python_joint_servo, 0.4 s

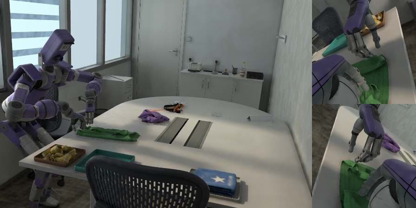R joints 79 62 -70 133 61 -44 2, 385 -76 48, 6 12 -99, 40 91 14, 31, tips 15 24 124, 21 70 125, 4 70 125, -12 71 121. L joints 99 64 -94 136 49 -38 21, 380 72 48, 7 -12 -99, -47 87 -14, 31, tips 15 -24 124, 21 -70 126, 4 -70 125, -12 -71 122. Torso joints 330. Base. Camera 1450 -1854 782, -27 93 -26, 95 30 6
right.servo_j([1.383, 1.089, -1.214, 2.327, 1.072, -0.776, 0.033])
right.gripper.move(0.031)
right.move_thumb(0.015, 0.024, 0.124)
right.move_index(0.021, 0.070, 0.125)
right.move_middle(0.004, 0.070, 0.125)
right.move_ring(-0.012, 0.071, 0.121)
left.servo_j([1.732, 1.108, -1.634, 2.374, 0.859, -0.657, 0.374])
left.gripper.move(0.031)
left.move_thumb(0.015, -0.024, 0.124)
left.move_index(0.021, -0.070, 0.126)
left.move_middle(0.004, -0.070, 0.125)
left.move_ring(-0.012, -0.071, 0.122)
torso.move(0.330)
base.move(0.000, 0.000, 0.000)

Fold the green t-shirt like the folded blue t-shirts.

right.servo_j([1.350, 1.075, -1.228, 2.286, 1.056, -0.732, 0.005])
right.gripper.move(0.032)
right.move_thumb(0.015, 0.023, 0.124)
right.move_index(0.021, 0.069, 0.125)
right.move_ring(-0.013, 0.071, 0.121)
left.servo_j([1.683, 1.098, -1.640, 2.341, 0.807, -0.617, 0.377])
